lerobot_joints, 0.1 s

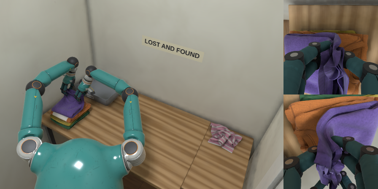R joints 134 29 -80 59 118 -74 -91, 582 136 940, -2 43 -90, -85 47 24, 1, tips 0 -11 145, 12 7 145, -12 7 148. L joints 141 47 -108 53 -70 103 -1, 635 234 942, -11 30 -95, 85 -47 -25, 4, tips 0 14 146, 12 -6 147, -12 -8 148. Torso joints 330. Base. Camera -528 -243 1885, 78 -2 -63, 0 -100 4
{"right_j1.pos": 134.2, "right_j2.pos": 29.5, "right_j3.pos": -80.0, "right_j4.pos": 58.9, "right_j5.pos": 117.8, "right_j6.pos": -74.3, "right_j7.pos": -90.5, "right_grip.pos": 1, "right_thumb_x.pos": 0.0, "right_thumb_y.pos": -11.1, "right_thumb_z.pos": 145.0, "right_index_x.pos": 11.5, "right_index_y.pos": 7.3, "right_index_z.pos": 145.3, "right_middle_x.pos": -11.5, "right_middle_y.pos": 6.5, "right_middle_z.pos": 147.5, "left_j1.pos": 141.3, "left_j2.pos": 46.6, "left_j3.pos": -107.9, "left_j4.pos": 52.8, "left_j5.pos": -70.2, "left_j6.pos": 102.6, "left_j7.pos": -0.9, "left_grip.pos": 3, "left_thumb_x.pos": 0.0, "left_thumb_y.pos": 13.6, "left_thumb_z.pos": 146.0, "left_index_x.pos": 11.5, "left_index_y.pos": -6.4, "left_index_z.pos": 147.4, "left_middle_x.pos": -11.5, "left_middle_y.pos": -7.7, "left_middle_z.pos": 147.7, "t1.pos": 329.7, "forward.pos": 0.0, "left.pos": 0.0, "turn_left.pos": 0.0}

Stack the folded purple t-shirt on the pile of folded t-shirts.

{"right_j1.pos": 132.7, "right_j2.pos": 29.3, "right_j3.pos": -79.7, "right_j4.pos": 58.0, "right_j5.pos": 117.6, "right_j6.pos": -74.1, "right_j7.pos": -91.7, "right_grip.pos": 0, "right_thumb_x.pos": 0.0, "right_thumb_y.pos": 10.8, "right_thumb_z.pos": 133.3, "right_index_x.pos": 11.5, "right_index_y.pos": -6.9, "right_index_z.pos": 138.2, "right_middle_x.pos": -11.5, "right_middle_y.pos": -13.7, "right_middle_z.pos": 137.3, "left_j1.pos": 139.9, "left_j2.pos": 45.0, "left_j3.pos": -108.0, "left_j4.pos": 50.8, "left_j5.pos": -70.4, "left_j6.pos": 102.3, "left_j7.pos": -1.5, "left_grip.pos": 0, "left_thumb_x.pos": 0.0, "left_thumb_y.pos": 1.2, "left_thumb_z.pos": 140.8, "left_index_x.pos": 11.5, "left_index_y.pos": 4.4, "left_index_z.pos": 142.3, "left_middle_x.pos": -11.5, "left_middle_y.pos": 2.6, "left_middle_z.pos": 143.0, "t1.pos": 329.7, "forward.pos": 0.0, "left.pos": -0.1, "turn_left.pos": 0.0}
